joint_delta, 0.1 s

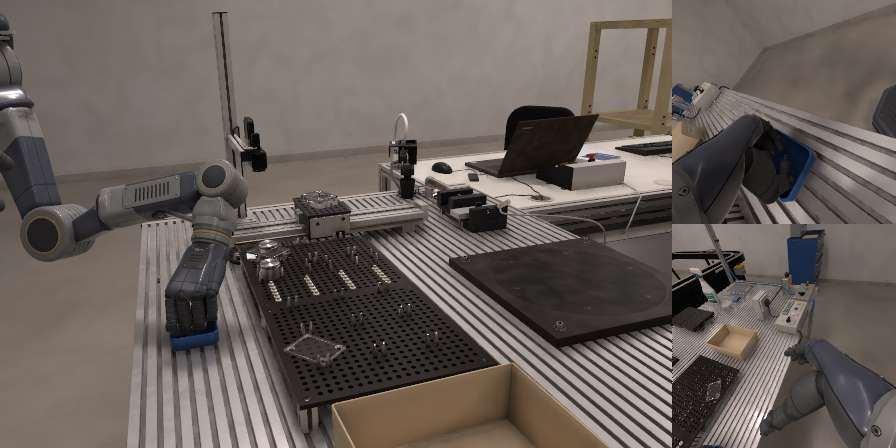R joints -60 77 58 105 -54 -88 25, 553 -74 311, 32 55 -77, 76 -64 -14, 96, tips 15 -12 123, 21 106 124, 4 106 125, -13 107 122, -28 104 102. L joints -2 33 25 71 26 -105 -89, 510 191 3, 0 -3 -100, -23 97 -3, 5, tips 17 -33 106, 18 -61 108, 7 -44 74, -10 -40 66, -21 -39 59. Torso joints 581. Camera 1071 -367 430, -45 83 -32, 88 47 -3

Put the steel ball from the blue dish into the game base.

L501498500497500504496499t500500500i500500500m500500500r500500500l501500500
